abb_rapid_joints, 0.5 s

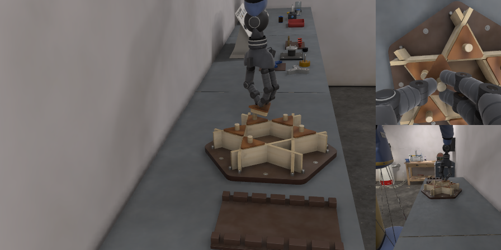R joints 97 40 -112 115 -70 1 31, 660 -181 155, -4 5 -100, -67 74 6, 2, tips 0 -13 177, 15 11 178, -15 12 178. Torso joints 830. Camera 831 1173 669, 6 -91 -40, -100 -3 -7
MoveAbsJ [97.0,40.2,-111.7,114.7,-70.4,0.6,31.1], vmax, fine, tool0;
g_MoveTo 2.4;
Set_thumb [0.0,-13.2,177.0];
Set_index [15.2,11.4,178.1];
Set_middle [-15.2,11.9,178.3];
Set_torso [829.9];

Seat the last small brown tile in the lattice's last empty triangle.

MoveAbsJ [94.5,27.7,-108.5,115.7,-70.8,-0.6,39.3], vmax, fine, tool0;
g_MoveTo 0.0;
Set_thumb [0.0,-9.4,175.1];
Set_index [15.2,9.7,177.6];
Set_middle [-15.2,8.4,177.1];
Set_torso [833.8];
